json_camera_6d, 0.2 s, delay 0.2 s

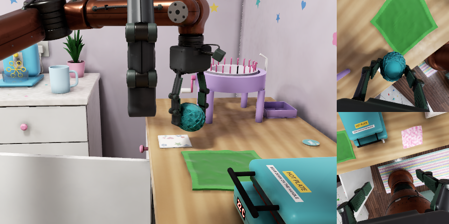R -32 -19 401, -1 95 30, 9 30 -95, 138. L 55 8 927, -1 95 30, -79 18 -59, 76. Camera 1145, 1 -95 -30
{"right": {"position": [-0.032, -0.019, 0.401], "rotation": [0.996, -0.017, 0.093, 0.093, 0.303, -0.948], "gripper": 0.138}, "left": {"position": [0.055, 0.008, 0.927], "rotation": [0.618, 0.242, -0.748, -0.786, 0.183, -0.590], "gripper": 0.076}}

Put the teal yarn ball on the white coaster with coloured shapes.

{"right": {"position": [-0.032, -0.019, 0.401], "rotation": [0.996, -0.018, 0.093, 0.094, 0.302, -0.949], "gripper": 0.138}, "left": {"position": [0.018, 0.021, 0.981], "rotation": [0.619, 0.245, -0.746, -0.786, 0.181, -0.592], "gripper": 0.076}}
